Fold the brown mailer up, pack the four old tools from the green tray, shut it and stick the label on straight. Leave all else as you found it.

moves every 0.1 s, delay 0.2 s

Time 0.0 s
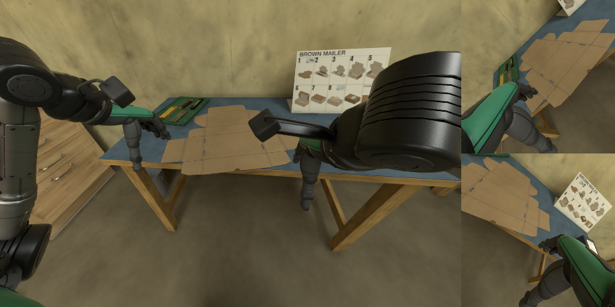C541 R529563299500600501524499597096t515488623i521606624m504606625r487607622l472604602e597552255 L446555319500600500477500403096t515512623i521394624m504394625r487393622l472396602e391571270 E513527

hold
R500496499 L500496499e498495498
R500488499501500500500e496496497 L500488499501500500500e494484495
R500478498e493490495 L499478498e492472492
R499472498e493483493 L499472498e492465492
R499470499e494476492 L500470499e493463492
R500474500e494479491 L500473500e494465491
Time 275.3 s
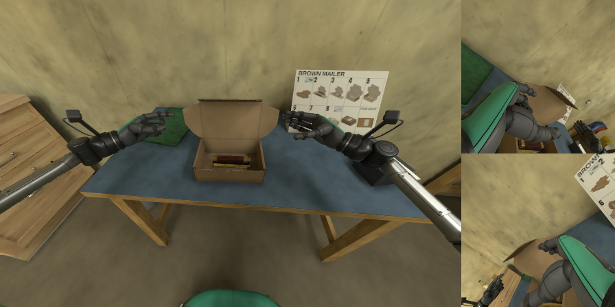C544 R543564347400500507507496600096t515487623i521602625m504606625r487607622l472604602e606578237 L446564351600500499499504400046t543485625i517392622m506455592r491461575l479462562e375562246 E503536

Lt480460473i504491492r498438477l485435489
Lt487485491i502495495m500489491l496472485
Lt492497500m500493493r501494494l501491492
Lt496499501l501496496
Rt502502501i500505498 Lt498500501i500499499
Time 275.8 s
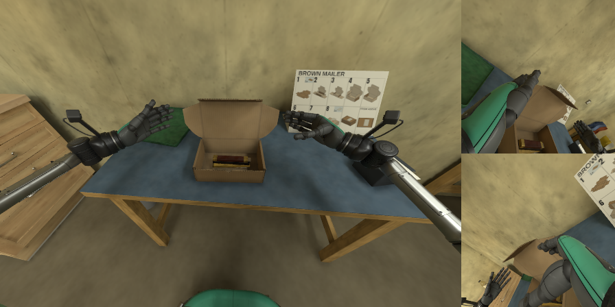C544 R543564347400500507507497600096t515487623i521602625m504606625r487607622l472604602e606578237 L446564351600500499499504400026t559397573i526358599m505352607r482357599l459381590e375562246 E503536

Rt526518503i501512496m500506499r500502500 Lt498499500l500499498
Rt553547493i503527486m501520496r499511496l498503498 Lt500499500
Rt556575473i505535477m501530491r497524488l494507495 Lt499499499
Rt525588456i504529478m501536481r496527484l491514488 Lt501500499
Rt487573458i503515486m500522486r496525481l490515486
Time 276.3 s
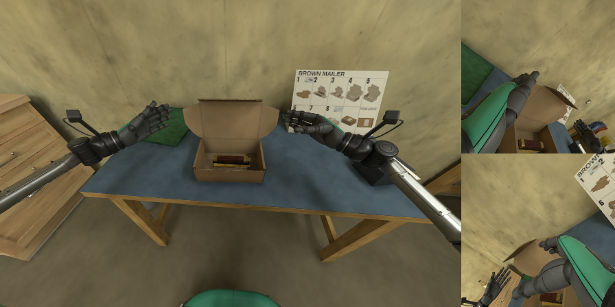C544 R543564347400500507507497600093t544505625i522613621m504615624r487611621l472604602e606578237 L446564351600500499499504400029t556396575i527356597m505347602r482355597l460378585e375562246 E503536

Rt478540477i501507493m500511491l493512488 Lt499500500
Rt484515492i501503496m500506493r499507492l496506493 Lt499500500
Rt493505498i500503496
R498498507498500500500i500502497r500501499l499504494 L503497506498500500500
R494495526492500500500t497501500i500503497 L511491523493500500500e509504522
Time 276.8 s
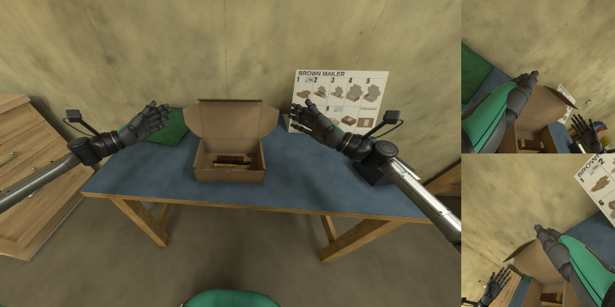C544 R543564347400500507507497600030t560601576i527642599m504650606r482644598l461618591e606578237 L446564351600500499499504400029t555396574i527356597m505347602r482355597l460377585e375562246 E503536

R488494542489500500500t499501499 L520489539490500500500e519510536
R483498548i501503497 L526494545e528515542
R478502543497501500500i500502497 L527500541497500500500e529513539
R476502534 L526501533
R479501523 L523501521
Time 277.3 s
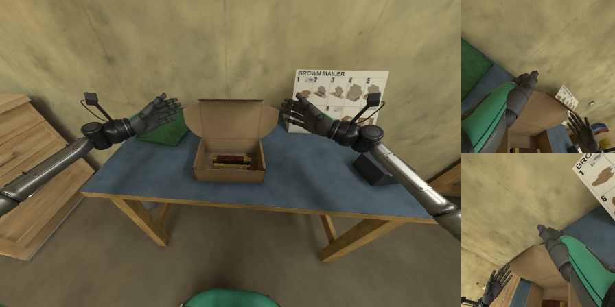C544 R539563360400500507507507600030t556604575i527644597m504653602r482645597l461620589e603574250 L452561363600500498498494400029t555396574i527356597m505347602r482355597l460377585e382566257 E503536

R484499508i500501498 L517499506
R487500495 L512500494
R488498487 L510498487
R489498485500501500500 L510498484500499500500
R488499485500502500500l499502497 L510498484500497500500
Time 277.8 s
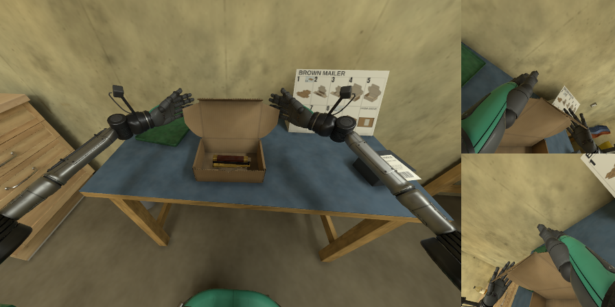C544 R530563369400500508508507599028t556604574i526642600m504653602r482645597l461621588e596575260 L462561371600500499499494400029t555396574i527356597m505347602r482355597l460377585e390568266 E503536

R486499485500505500500l499502496 L511498484500495500500l500501501
R484499486499508499500l499502496 L515497484500492500500l500501501
R478495485501508500500l499502496e524466499 L517497485500490501500
R475491486502506502500l499502495e523450510 L517497489501491501500l501501502
R482497492500508501500e518446513 L516497492501492500500l501501502
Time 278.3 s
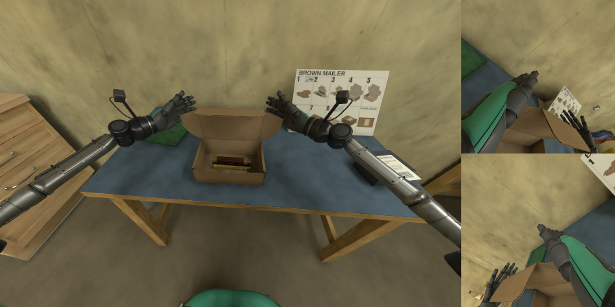C544 R524563363401501515515507599028t556604574i526641600m504653602r482645597l460621587e602572255 L467561364600501506506493400029t555396574i527356597m505347602r482355597l460377585e384566260 E503536

R490503499498510500500l500501496e509456513 L516498495500493499500
R492504501498510499500l500503496e503468512 L513499496500492499500l500499500e496472510
R485502500499512499500l500501499e497475516 L516499498500489499500l500499499e500473514
R479502501499516499500 L520500499500484500500e506475520
R477499504499518499500l501499502 L520497503500482501500l500499499
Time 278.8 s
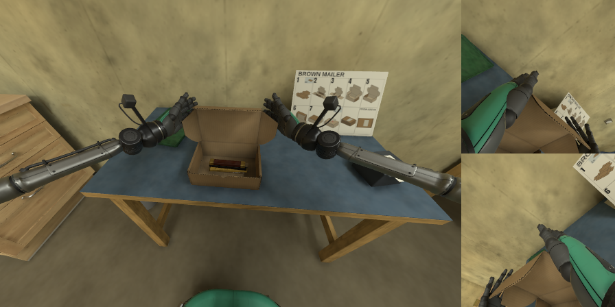C544 R518562360405501530530506595028t556604574i526641600m504653602r482645597l460624582e610550260 L473560361598502522522494403029t555396574i527356597m505347602r482355597l460378586e379552263 E503536

R479496508500517499500l501499503 L517496507500483501500
R486495508500512499500l500500502 L511496506499488501500
R493496504500505500500l500499502 Ll500502502
L503497500
hold
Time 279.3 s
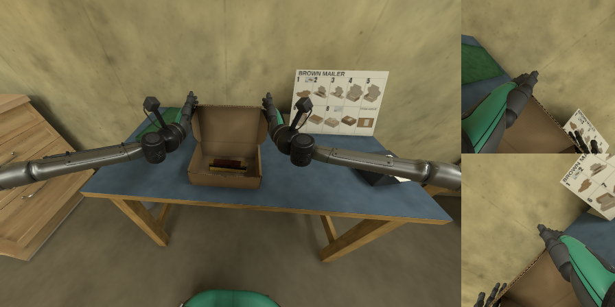C544 R511561363416504554554506584028t556604574i526641600m504653602r482645597l460624584e604544269 L480559363588503546547494412029t555396574i527356597m505347602r482355597l460375583e383545271 E503536

R499499500 Ll500501500
Ll500501501
R498499500 L503499500
R496499499 L505499499
R494499500 L507500499
R494499500 L508500499l501502503
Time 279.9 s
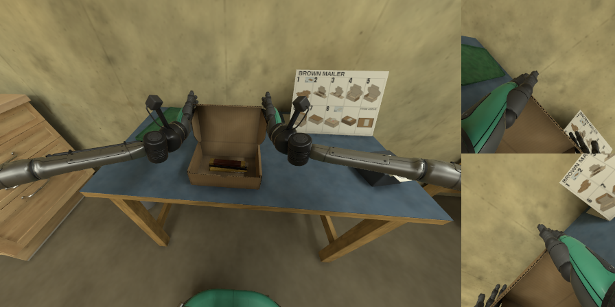C544 R510561363417504555555506583028t556604574i526641600m504653602r482645597l460623585e603544270 L481559364588503548548494412029t555396574i527356597m505347602r482355597l460376584e384544272 E503536

R495499500 L508500500
R495499500 L507499500l501503504
R494499500l500499501 L508499500
R494499499l500498502 L508499499l500505505
R494499499l500497503 L508499499l500505506
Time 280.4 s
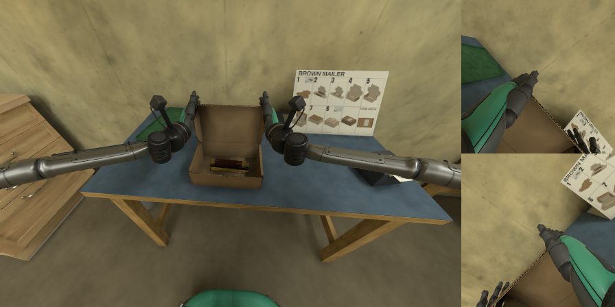C544 R508561364417504555555506583028t556604574i526641600m504653602r482645597l460624583e602545271 L483559364588504548548495413029t555396574i527356597m505347602r482355597l460375582e385545273 E503536

R494499499 L509499499r500501501l500506507
R494499499l500498503 Ll500506507
Lr500502502
Rr500498502 L508499498500502498500l501507508
Rl501496506 Lr500502502l501508509
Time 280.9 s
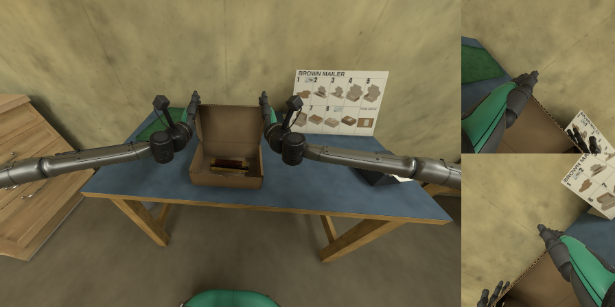C544 R507561364417505556556505582028t556604574i526641600m504653602r482646596l460625581e601545272 L483559364587505549549495413029t555396574i527356597m505346602r482354596l460374581e386545274 E503536

Rl501495507
Ll501509509
R493502493503499502500l501494508 L508502492503504498500r500502502l501509510
R491505485507500502500l501494508 L508505485506505497500
R490508480509501502500r500501500 L508508480508506497500r500501502l500508509
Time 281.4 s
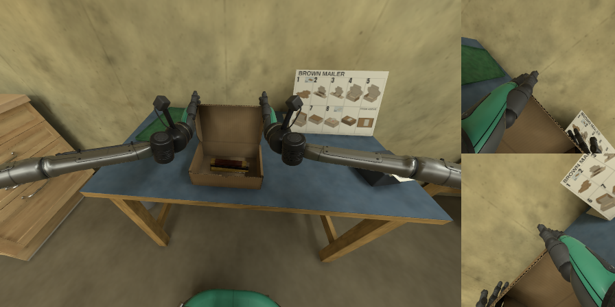C544 R508561364418505557557505582028t556604574i526641600m504653602r482644598l460626581e601544272 L483559364587505550550496413029t555396574i527356597m505346602r482356597l460375582e386545274 E503536

R490509478509501502500l499493508 L508509479509507496500l500510510
R490509478506500503500 L508509479506506496500t502500500l499510511
R490510479503499504500t499500500r500498502l498493507 L508509478503506496500m499501501l499511511
R490510479r500496503l497493507 L509509478500505496500t499500500l498511511
R490510479r499497502l497491508 L509511478499505495500l497512512
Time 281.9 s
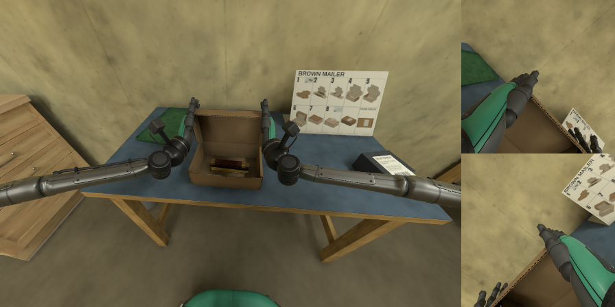C544 R506564355420498560560492579028t556604574i526641600m504653602r483647595l462625583e601551270 L483562356588498547547508412030t557397574i527356597m505346601r483354596l462374582e383550270 E503536

R490511480499497504500t499501500r499500500 L509512478t497499501
R491513481498497505500l496490509 L509514478497505495500l496512512
R491514482 L509515480r498503504l496513513
R492515483l495490510 L510515482497505495500
R492517485l494489511 L510516484497506495500t501500500r499502502l495514514
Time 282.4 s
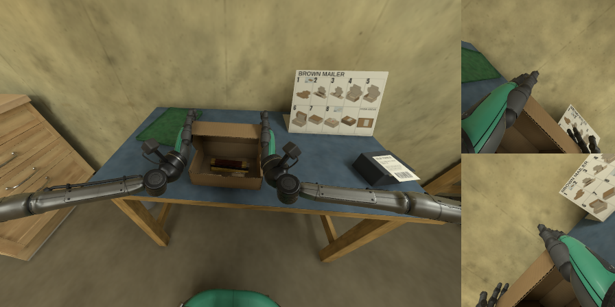C544 R505568345420496560561492579028t555604574i526641600m504653602r482645597l463625581e602555267 L481567346589496546546509412029t556396575i527356597m504347602r483354596l462374582e381552265 E503536

R493518485499496505500 L511516484498506495500r500504504l495515514
R492518486l493488512 L511517485498506495500
R492519487499495506500 L511518485t501500500l496513512
R491520488l492487513 L511518487499506496500t499500500r502502501l497513511
R491520489498495506500r501500500 L510517488499507496500t500500499
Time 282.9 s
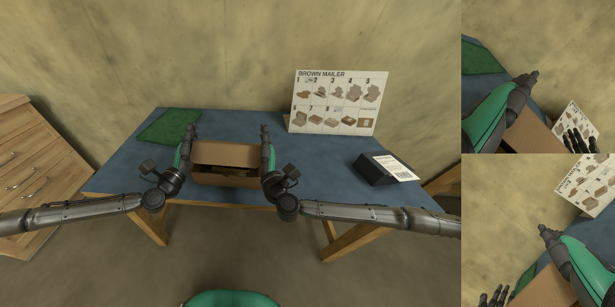C544 R505575338421496561561492579028t555604574i526641600m504653602r482645597l462627580e603559265 L481575339589495545546507411029t556396575i527356597m504347602r480356599l459377585e379555262 E503536

R491516492l492486514 L510510492t497499500r503501501l499513510
Rl491484515 L510504496t499499500r502502500
Lt499499500r502502500
Rl491483516 Lt502501500r501502500l503505504
Rl491482516 L507497500501503498500t501500500r501503501l504502502
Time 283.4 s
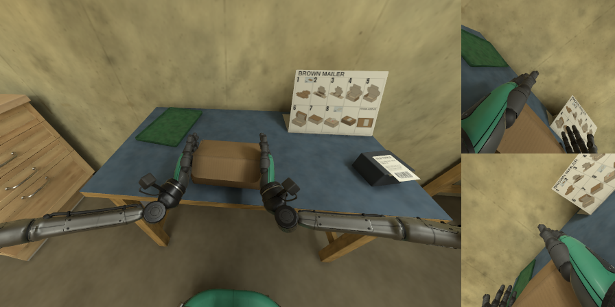C544 R505581335420495560560492580028t555604574i526641600m504653602r483645597l461627580e602563263 L481581335590494543543504410029t555396574i527356597m504347602r482355597l454387593e379557260 E503536

Rl491481516 L507497500t498499500r500502501l505501502
Rl491480517 Lt498499500r500501500l505499500
Rl492479517 Lt499500500r500500501l505498500
Rl492479517 Lt499500500r499498499l505498499
Rl492479516 Lt501501500r499500501l506497498
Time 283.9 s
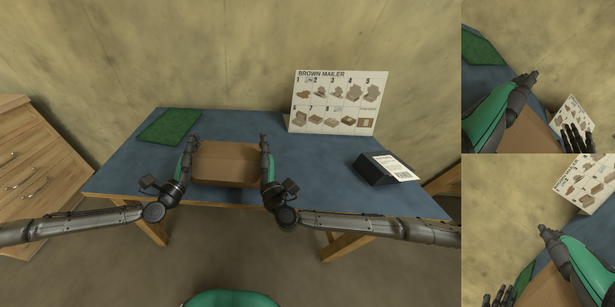C544 R505581335420495560560491579028t555604574i526641600m504653602r483645597l460625583e602563263 L481581334591494541542504409029t555396574i527356597m504347602r483358598l457387594e379557260 E503536

Rl492479516 Lt501500500r499500501l505495496
Rl492479516 Lr499501502l505495496
R491504497 L507497502r499502503l506495495
R499504497 L498496502r499503504l506495495
R510503496l492479515 L487495504501502498500t501500500r499504505l505494494
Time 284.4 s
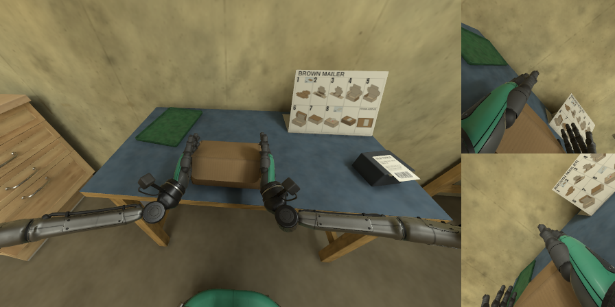C544 R505581335420495560560490579028t555604574i526641600m504653602r483645597l459623584e602562263 L481581334591494541541504409029t556396574i527356597m504347602r483355596l460383591e379557260 E503536

R519500497497489506500 L478491506502509498500r499502503l504494494
R526496499498482505500l491488506 L474489507502517499500t499500500r499502503
R530491502500478504500l498497501e527471474 L470488507502523500500r498500501
R531491503500478502500l505507496e522472477 L469490508501524502500r499498498l496502502
R529490505501477500500l509517489e516473484 L470492509502524504500r500498497e496480500
